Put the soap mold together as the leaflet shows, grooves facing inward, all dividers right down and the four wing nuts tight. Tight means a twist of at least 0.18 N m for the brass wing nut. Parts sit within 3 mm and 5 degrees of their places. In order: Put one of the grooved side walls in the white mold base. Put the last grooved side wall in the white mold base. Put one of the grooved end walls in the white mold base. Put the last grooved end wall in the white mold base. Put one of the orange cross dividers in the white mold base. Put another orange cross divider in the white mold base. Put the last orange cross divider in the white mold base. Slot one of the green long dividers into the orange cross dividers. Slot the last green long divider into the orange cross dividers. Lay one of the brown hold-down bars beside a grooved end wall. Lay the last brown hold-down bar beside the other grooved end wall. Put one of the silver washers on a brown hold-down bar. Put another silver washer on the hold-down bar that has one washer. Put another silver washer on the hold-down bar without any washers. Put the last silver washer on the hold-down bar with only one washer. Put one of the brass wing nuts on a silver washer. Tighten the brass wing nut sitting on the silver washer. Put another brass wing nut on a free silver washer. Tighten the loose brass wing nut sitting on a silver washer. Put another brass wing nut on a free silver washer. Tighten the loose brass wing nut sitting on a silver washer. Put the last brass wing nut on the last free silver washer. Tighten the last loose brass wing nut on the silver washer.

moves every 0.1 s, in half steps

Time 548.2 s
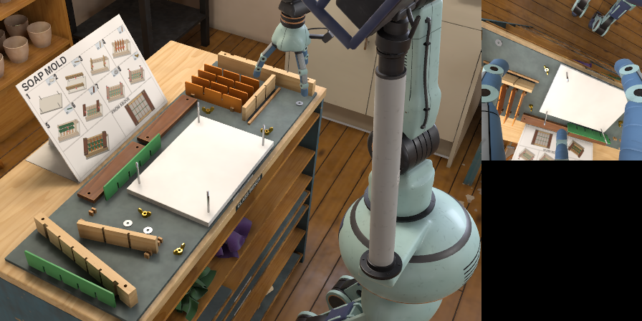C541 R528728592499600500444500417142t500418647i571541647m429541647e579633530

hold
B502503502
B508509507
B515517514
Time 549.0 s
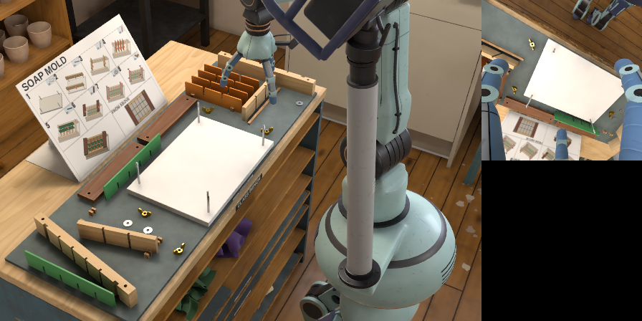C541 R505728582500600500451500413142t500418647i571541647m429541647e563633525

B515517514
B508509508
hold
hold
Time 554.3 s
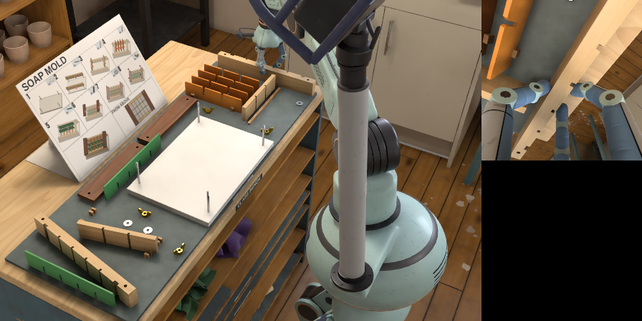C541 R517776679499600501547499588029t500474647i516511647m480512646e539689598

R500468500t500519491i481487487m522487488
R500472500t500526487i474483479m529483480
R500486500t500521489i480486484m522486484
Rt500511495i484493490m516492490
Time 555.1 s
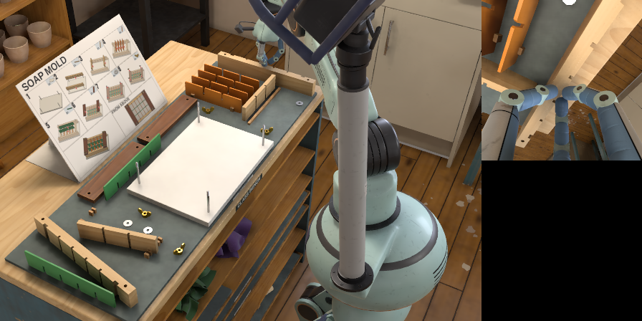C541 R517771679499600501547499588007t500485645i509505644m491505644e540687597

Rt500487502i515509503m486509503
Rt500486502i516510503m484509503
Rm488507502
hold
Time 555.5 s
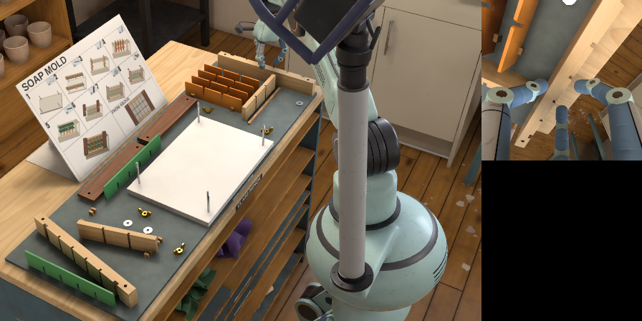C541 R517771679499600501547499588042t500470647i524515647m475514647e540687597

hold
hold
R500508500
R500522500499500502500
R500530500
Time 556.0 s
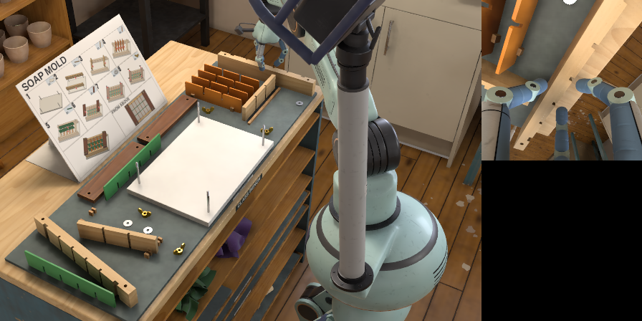C541 R517774678499600501547500588044t500470647i526515647m474515647e540688598

R500528500
R501520498
hold
hold
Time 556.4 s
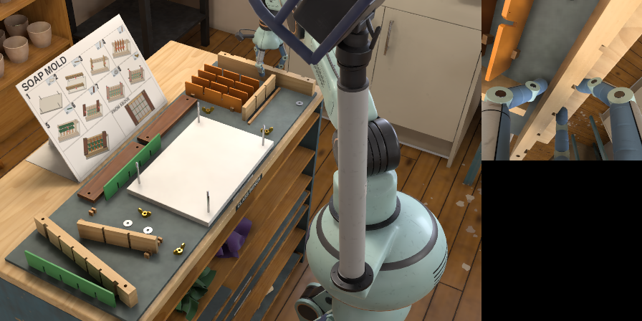C541 R517778678499600500547500588044t500470647i526515647m474515647e539689599

R499500502
hold
hold
Rt500512500i490494500m511494500
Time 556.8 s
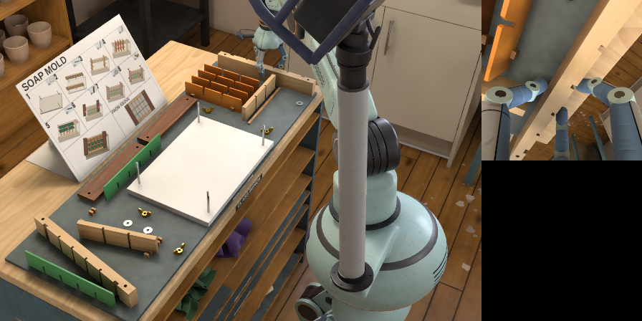C541 R517778678499600501547500588044t500470647i525515647m474515647e539689599

Rt500504499i495496498m505497498
Rt500512495i484490493m516491493
Rt500501500i495497500m505497500
Rt500498501i499499502m497501502
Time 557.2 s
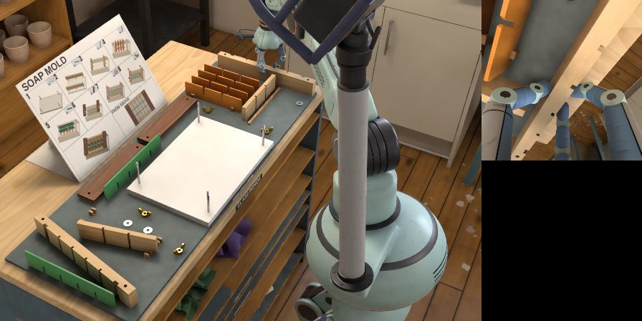C541 R517778679499600501547500588025t500475647i515511646m485511645e539689599

Ri500498502
Rt500510496i491493495m509493495
Rt500521491i478486486m524486486
Rt500527486i472482478m530482479
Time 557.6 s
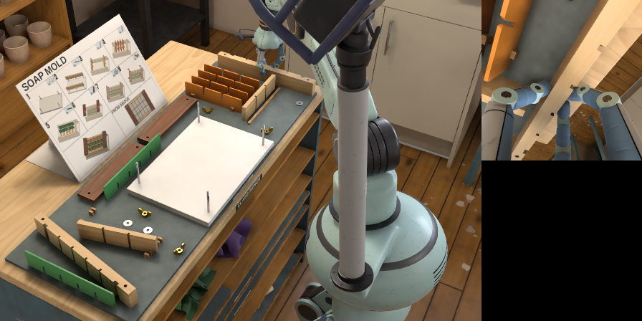C541 R517778678499600500547500588014t500476646i506509642m493509642e539689599

R500494500t500527486i480483483m520484485
R500488500t500528485i486484487m513485489
R500476500t500526487i487484488m517485486
R500466500t500525487i489484489m516485487
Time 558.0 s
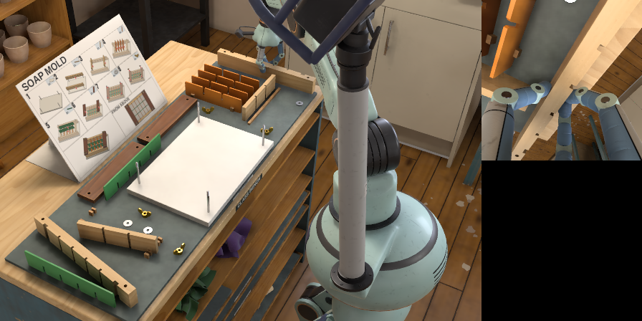C541 R517775679499600501547500588013t500477646i506509642m494509642e540688598

R500468500t500525488i490484490m515485488
Rt500524488i491484491m514485488
R500496500m513485488
Rt500523489i492484492
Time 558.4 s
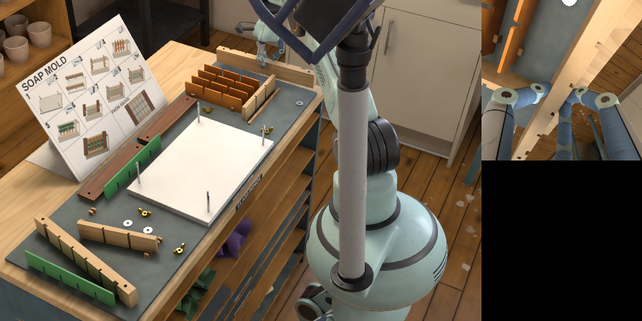C541 R517772679499600501547500588013t500476646i506508643m495509642e540687598

R501498498i493484492m512485489
hold
Ri494483493m511485489
R500488500t500523489i495484493m510486490
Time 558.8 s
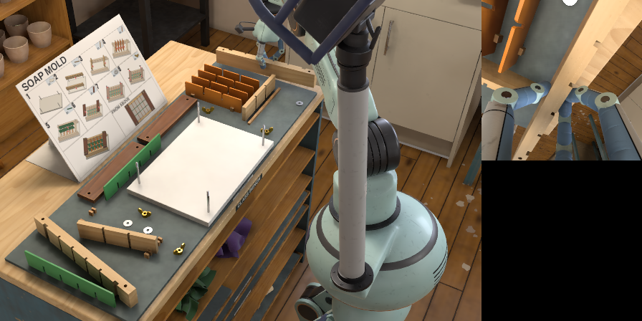C541 R517772678499600501547500588013t500476647i507508643m495508642e540686597

R499472497i496484494
R498446487500496500500t500522489i496484494m509486490
R495420471500490500500
R491406448500482500500i497484495m508486491
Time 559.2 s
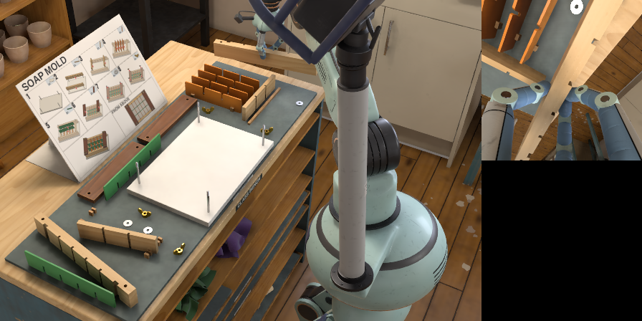C541 R516761675499600501543500590013t500476647i508507643m496508641e540679593

R488412426498474499500
R485424410499466497500
R481436398499462497500
R481448392496462499500
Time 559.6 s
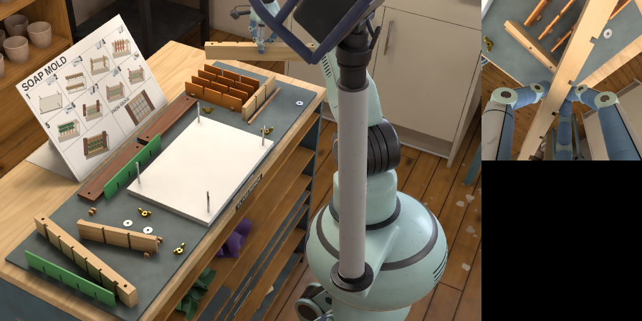C541 R512743654500600501517499598013t500475647i508507644m496508641e540659577

R480458387496460499500i497485494m507485491
R478468386496458499500
R478474382496456499500i497485495m506485492
R478480382496456499500
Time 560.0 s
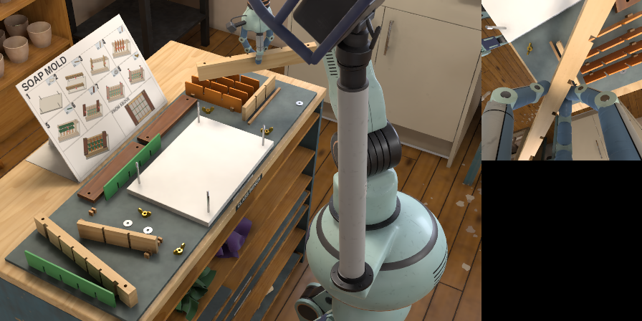C541 R508737628500600500486500599013t500475647i509506644m497508641e541645557

R479486380496458499500
R479492380496456499500
R479496380496456501500t500524489i497486495m505484492
R477502379496456501500
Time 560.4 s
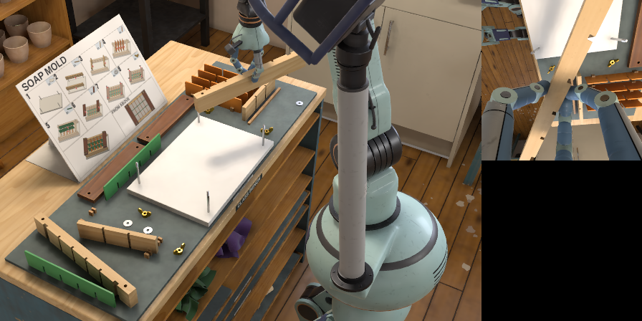C541 R503736602501600499455501589013t500475647i509506644m497507641e545637540

R477508379496456501500
R479514380496456499500i497487495m503484493
R478520382496458499500
R479530385496458501500t500523489i498488496
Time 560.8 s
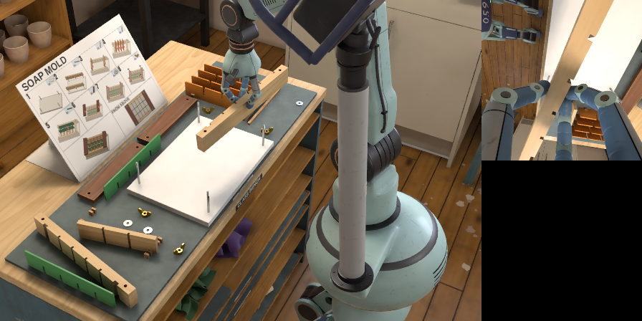C541 R498740577502600499429502570013t500475647i509506644m497507641e551634528

R480540389496460501500m502483493
R483546405496466501500
R488550432496476501500
R493544459496484501500
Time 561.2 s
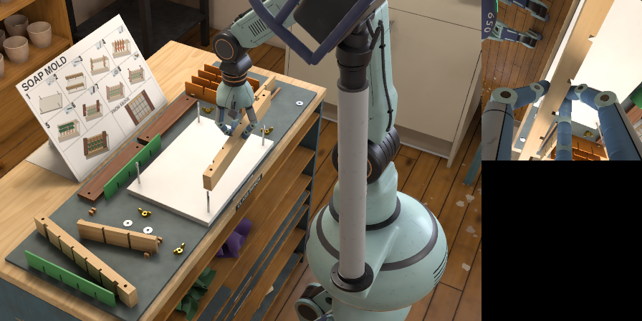C541 R495750559503600498415504552013t500475647i509506644m497507641e552633525

R496534482
R498522493
R499514497
hold
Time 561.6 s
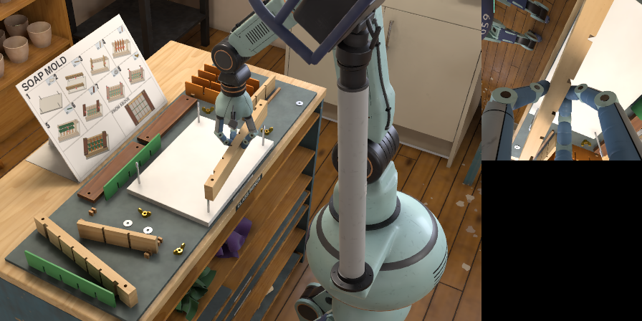C541 R495755557503600497414504550014t500475647i509506644m497507641e549634527

hold
Rm501483494
hold
R500500500
R500500500497502501500
R497498501495506502500
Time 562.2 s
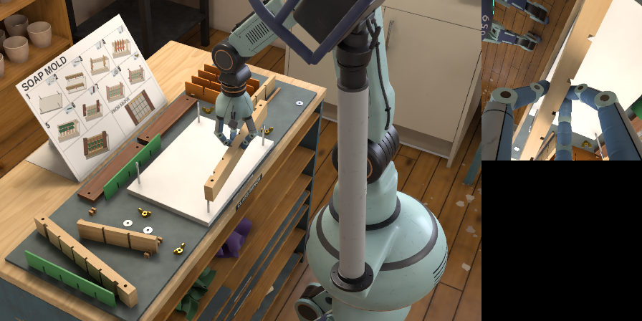C541 R495755557502600496414504551014t500475647i509506644m497507641e549634527

R497498501490510503500
R497498501490512503500
R497498501493510502500i497490496m499484495
hold
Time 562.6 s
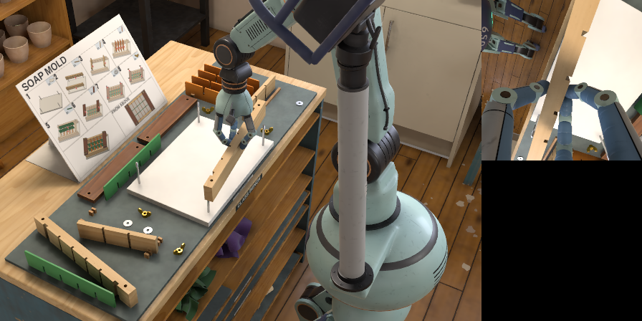C541 R494754557500599490418506557014t500475647i511505645m498507640e548635528

R500500500
hold
hold
R500498500497506503500
R502500501494512504500
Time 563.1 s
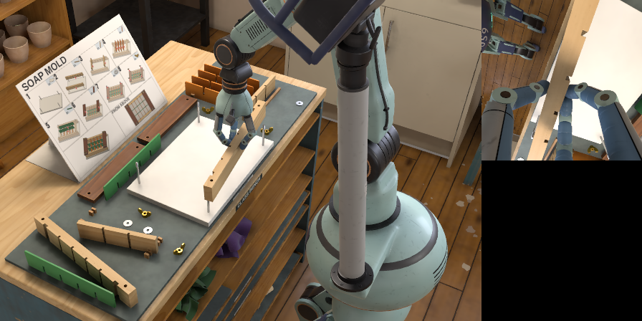C541 R494755557499599489419506558014t500475647i511505645m498507640e548635528

R501500503492514504500t500524488i495490495m497484496
R501500503495514502500
R499498502497510501500
hold
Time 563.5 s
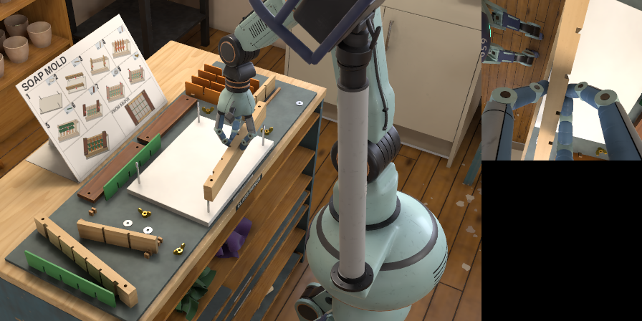C541 R495755557496599485424507564014t500475647i512505645m499508640e548635529

Ri493491494m495483497
hold
R500500500499502502500
R500500500497506503500
R501498503495512502500t501525488i492490494m494483497
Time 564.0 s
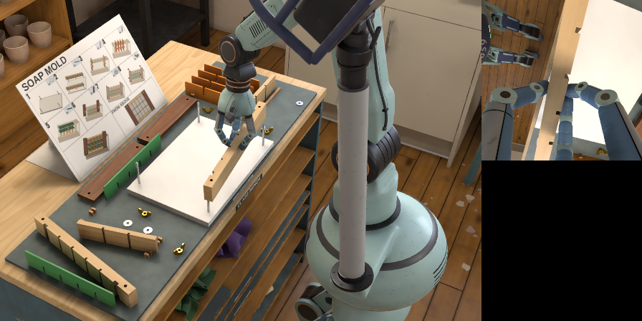C541 R495755557495599484424507565014t500475647i512504645m500508640e548635529

R501498503495514502500
R501500503494512504500
R502500501497508503500t501525487i496488495m499483495
hold
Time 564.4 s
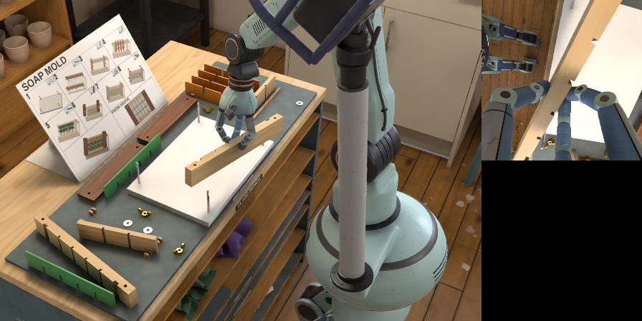C541 R495755558492598482429507570013t500475647i508506644m495507641e549635529

Rt501526487m501483494
R500498500i496487495m501482494
R500496500t501527486
R500488500503498499500t501527486
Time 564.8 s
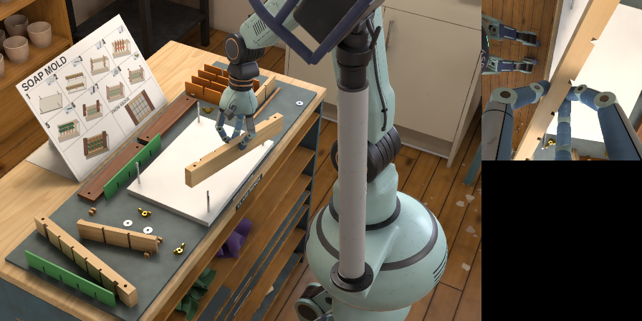C541 R495755558492598482430507571013t500475647i508506644m495507641e549634529

R500482500506494496500
R500486500508490496500
R498492499504484499500t501526487i497487495
R500498500504480499500
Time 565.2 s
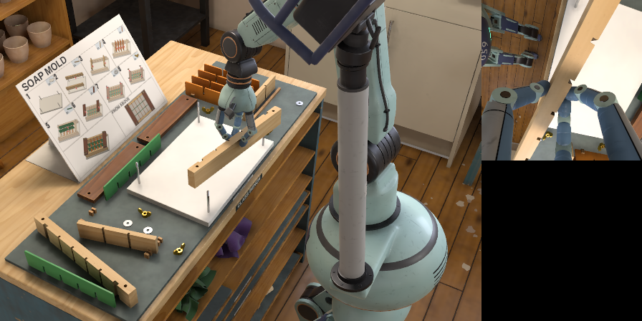C541 R495752557495599485425506566013t500475647i508506644m495507641e550634527

R499502502504480499500
R500502500504480501500
R500502500504482501500
R500500500502488501500
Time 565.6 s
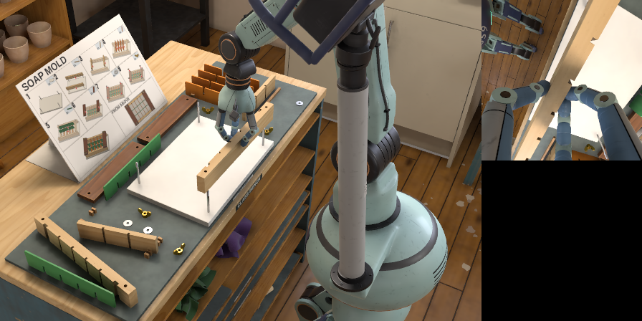C541 R495753558496599488416503554013t500475647i508506644m495507641e550634527

hold
hold
hold
R500508500
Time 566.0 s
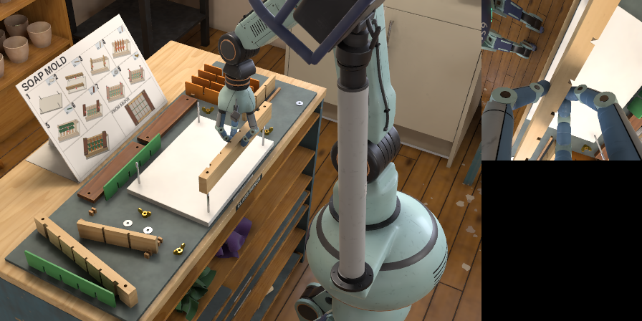C541 R495753558496599488415503552013t500475647i508506644m495507641e550634527

R500516500
R500516500
R500512500
R500510500
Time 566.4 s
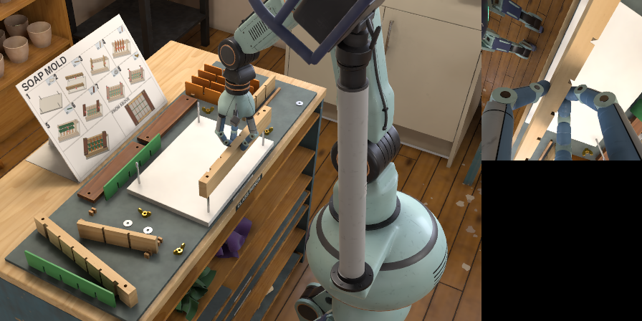C541 R495757558496599488415503552013t500475647i508506644m495507641e548635529

R500508500
hold
hold
hold
R501510498
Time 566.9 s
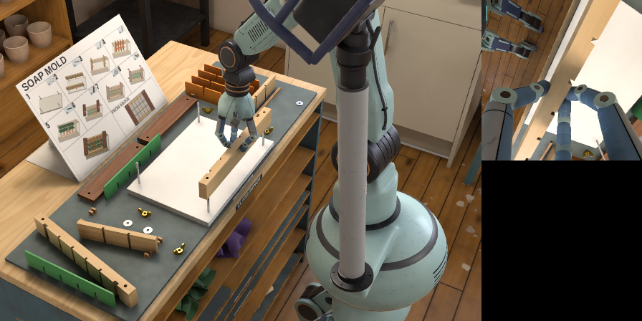C541 R495757558496599488415503552013t500475647i508506644m495507641e547635529

R501524498t500525487i498488495m502483494
R500532500
R499536502
R500538500
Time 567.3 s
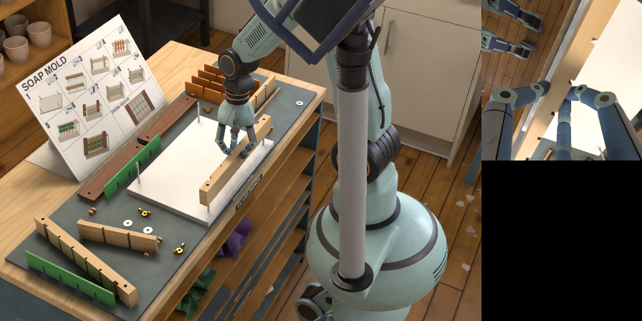C541 R495764558497599488415503552014t500475647i508506644m495507641e543637532

R502538501t500526486i497487495m503482493
R502536501
R500532500
R501522498
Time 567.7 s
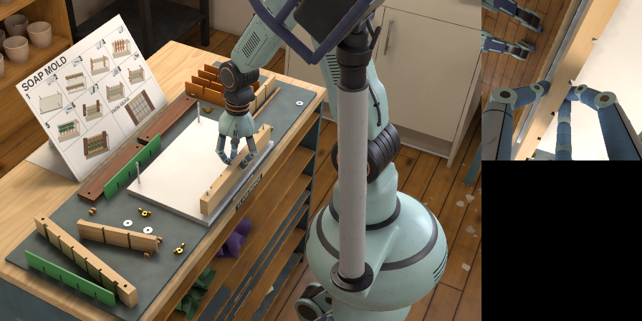C541 R495772558497599488415503552013t500475646i508506644m495507641e537639537

R501512498t500527486i496486494m503481492
R500504500
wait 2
R500502500t500515494i497495498m503492497
Rt500501500i499500500m501500500
Rt500498500i502501500m498501500
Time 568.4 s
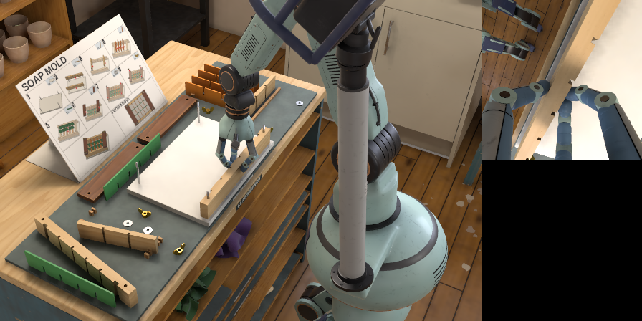C541 R495774558496599488415503552015t500474647i509508645m495508641e536640537

Rt500496500i504501500m496502500
Rt500492499i514507500m486506502
Rt500492499i518508501m480507504
Rt500497500i513506502m484505504
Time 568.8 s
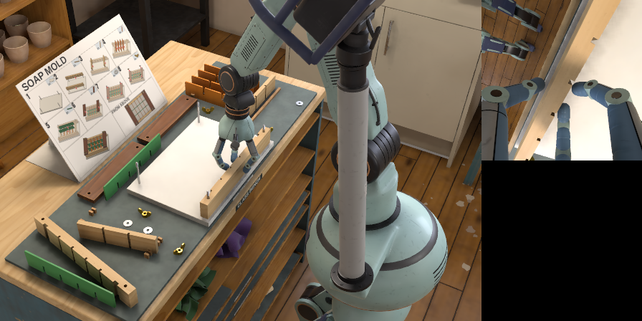C541 R495774558496599488415503552041t500465646i523514645m480514644e535640537

Rt500503501m491502503
R500490500
R500474500t500503500
R497462497500502500500m499500501
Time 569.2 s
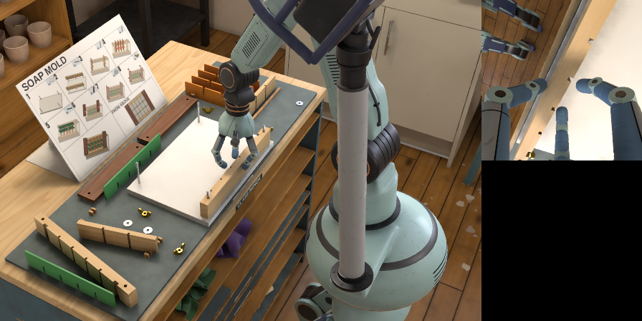C541 R495771558496599488415503552044t500469647i526515646m475515646e537639536

R492458493501506498500
R472464477501516496500
R446472454501530496500
R425478436502542494500
